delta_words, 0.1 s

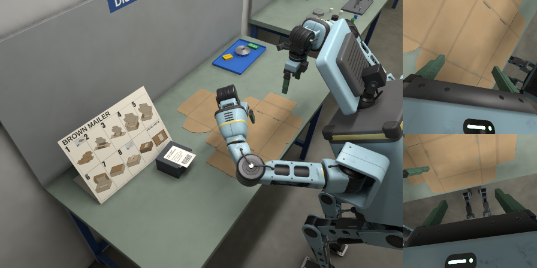R 359 814 1078, 0 100 0, 59 0 81, 110. L 152 972 1028, 31 90 30, 92 -21 -32, 110. Base. Camera 1102, -1 72 70, 100 2 0

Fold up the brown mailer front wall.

R right 0 tipaway 0 L right 7 up 1 away 27 tipnear 2 cw 8 tipleft 7 B500500500
